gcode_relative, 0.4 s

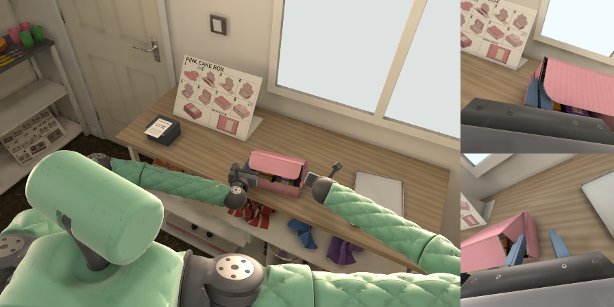R 672 -506 127, 80 -3 -61, -22 -95 -24, 47. L 753 -251 103, 97 -22 -11, -22 -98 4, 2. Base. Camera -230 -281 1136, 70 8 -71, 10 -99 -1

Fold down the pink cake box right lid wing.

T1 G91 G1 X26.9 Y-12.7 Z14.6 A10.5 B14.3 C5.4 S53.9
T2 G91 G1 X0.2 Y0.2 Z-0.4 A0.0 B0.0 C0.0 S0.0
